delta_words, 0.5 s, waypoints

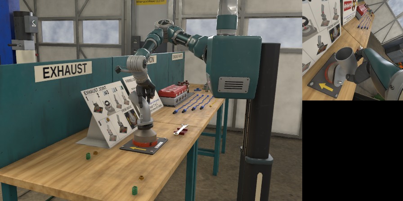R -31 286 1314, 5 100 -5, 33 3 94, 46, tips 14 15 124, 24 76 126, 5 74 125, -10 43 56, -22 42 51. Base. Camera 491, 0 20 98, 100 -2 0

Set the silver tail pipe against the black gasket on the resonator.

R down 2 tipaway 0 open 26t501486500i500516500m501517500r500499503l500499503 B500500500
